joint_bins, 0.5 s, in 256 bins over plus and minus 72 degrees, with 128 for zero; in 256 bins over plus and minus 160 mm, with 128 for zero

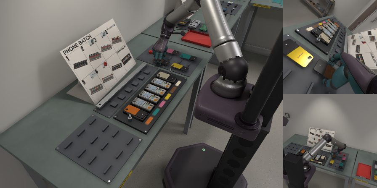R joints 39 53 4 76 27 76 -139, 491 -212 8, 0 0 -100, -1 100 0, 52, tips 15 14 124, 24 80 125, 6 81 125, -10 40 66, -22 39 59. Torso joints 679. Camera 5 819 737, 39 -64 -67, -85 -52 0

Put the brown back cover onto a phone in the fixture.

128 128 128 128 128 128 128 110 128 133 128 128 124 128 128 124 128 128 128 128 128 128 128 128
